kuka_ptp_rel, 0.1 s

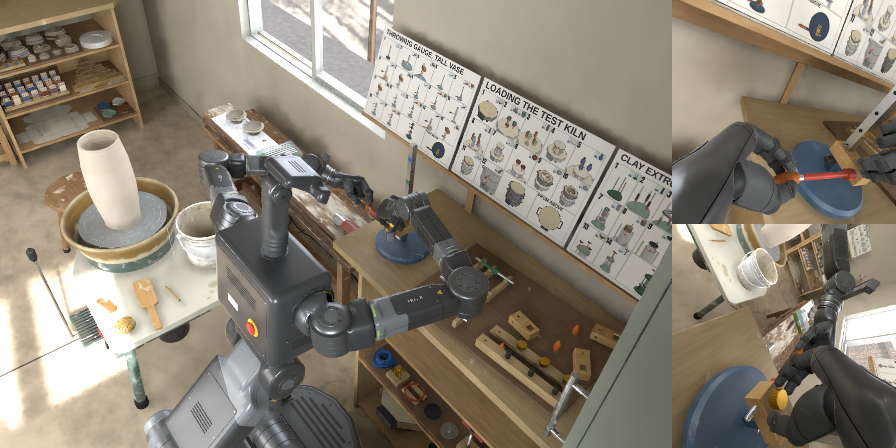R joints 101 24 -86 100 92 -51 -36, 488 71 112, 44 10 -89, -25 97 -1, 28, tips 15 26 125, 24 71 126, 7 68 125, -10 43 56, -22 41 51. L joints 68 76 -70 106 129 -28 17, 499 226 86, -5 -86 -51, -100 5 0, 8, tips 15 -35 124, 23 -57 125, 6 -60 125, -10 -43 56, -22 -42 51. Torso joints 219. Base. Camera -438 -893 1315, 44 60 -67, 81 -59 0

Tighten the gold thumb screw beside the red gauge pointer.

R: PTP_REL {A1 -3.33, A2 -1.60, A3 4.38, A4 -4.93, A5 5.64, A6 -6.44, A7 -13.74}
R: GRIP(28.7)
L: PTP_REL {A1 -0.22, A2 -0.07, A3 -0.01, A4 -0.11, A5 0.16, A6 0.07, A7 -0.28}
L: GRIP(0.0)
SET_torso({t1 1.1})
